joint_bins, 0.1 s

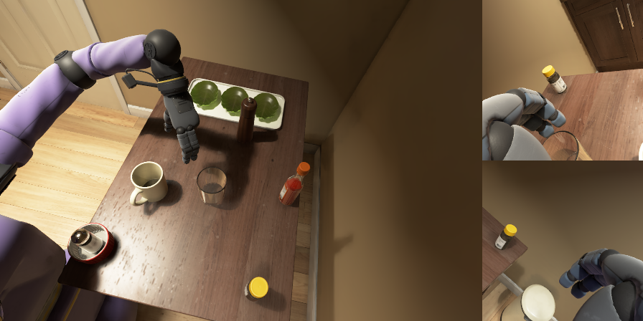R joints 143 6 -65 102 93 -115 96, 413 21 334, 0 0 -100, 100 0 0, 83, tips 17 -11 104, 26 92 107, 7 92 107. L joints -25 90 69 100 119 -86 -23, 470 451 188, -10 -11 -99, -75 66 0, 83, tips 17 11 104, 26 -92 106, 7 -92 106. Torso joints 135. Camera 647 126 669, -4 54 -84, 98 20 8

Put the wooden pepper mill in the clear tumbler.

128 128 128 128 128 128 128 255 128 128 128 128 128 128 128 128 128 129 133 126 113 122 130 129 255 128 128 128 128 128 128 128 128 128 128
